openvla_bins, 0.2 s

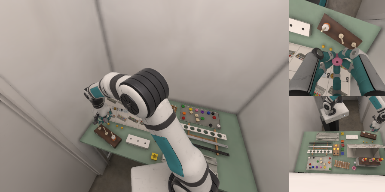R -261 156 784, 0 70 72, -58 -58 57, 20, tips 0 -18 146, 18 -6 146, 11 15 146, -10 14 146, -16 -5 146. Base. Camera 877, 0 -70 -72

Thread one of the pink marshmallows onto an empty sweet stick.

99 123 132 128 128 128 8 128 128 128 128 128 128 128 128 128 128 128 128 128 128 128 128 128 128
